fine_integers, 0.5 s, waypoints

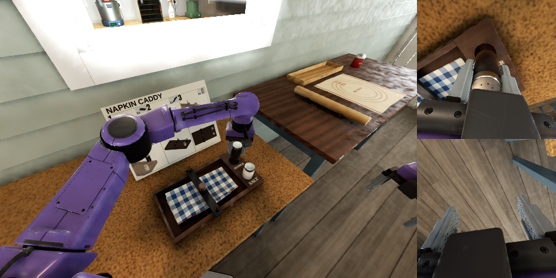R 401 -450 141, 0 1 -100, 91 41 1, 94. L 564 -26 97, 0 0 -100, 5 -100 0, 40. Base. Camera 131 14 574, 70 12 -70, 17 -99 0
40076,-45013,14079,-16993,-26413,-108,9354,56419,-2576,9659,31396,743,7,4002,0,0,0

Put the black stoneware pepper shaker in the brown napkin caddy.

40055,-45020,14090,-16982,-26447,-159,9355,56350,-2176,6675,31408,743,15,0,-7,-3,-7
